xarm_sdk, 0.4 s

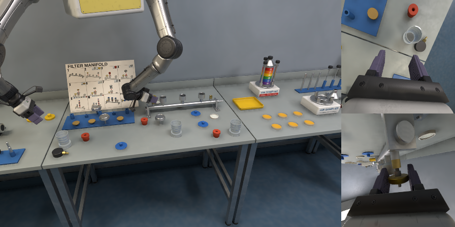R -16 -204 103, 2 -86 -52, 100 3 -1, 42. L 55 385 162, -13 -48 -87, -97 26 0, 57. Base. Camera -1057 407 732, 70 -49 -52, -59 -81 -1
right.set_servo_cartesian([-15.9, -204.4, 103.2, -178.9, 58.8, 93.0])
right.set_gripper_position(384)
left.set_servo_cartesian([55.4, 385.4, 161.6, -179.8, -30.0, -105.1])
left.set_gripper_position(516)
base.move(0.0, 0.0, 0.0)

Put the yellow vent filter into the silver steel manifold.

right.set_servo_cartesian([-15.9, -204.3, 97.9, -179.0, 58.9, 92.9])
right.set_gripper_position(296)
left.set_servo_cartesian([55.5, 384.9, 161.5, -179.8, -30.1, -105.1])
base.move(0.0, -0.1, 0.0)
